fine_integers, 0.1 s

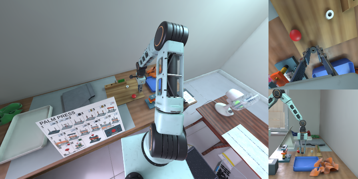R 530 -52 50, 0 0 -100, 100 4 0, 26. Base. Camera -5 119 736, 62 -13 -78, -21 -98 0
52966,-5209,4996,21763,22614,-22,2607,0,0,0

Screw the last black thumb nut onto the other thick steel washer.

52967,-5209,8496,21775,22631,-41,33,-3,0,0
